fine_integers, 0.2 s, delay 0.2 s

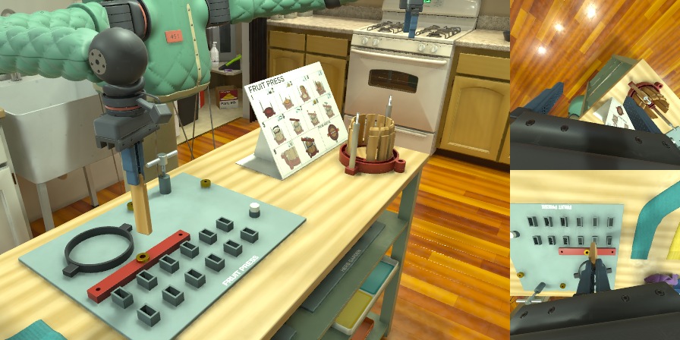R 806 -709 262, 1 0 -100, 29 -96 0, 5. L 810 490 363, 0 0 -100, 51 -86 0, 110. Base. Camera 1396 -1097 615, -57 69 -45, 77 63 0
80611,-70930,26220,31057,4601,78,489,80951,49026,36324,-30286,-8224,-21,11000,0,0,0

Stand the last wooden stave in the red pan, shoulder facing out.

81659,-59565,28916,29474,10906,-38,0,80991,49001,36339,-30288,-8223,-22,11000,0,-4,-4
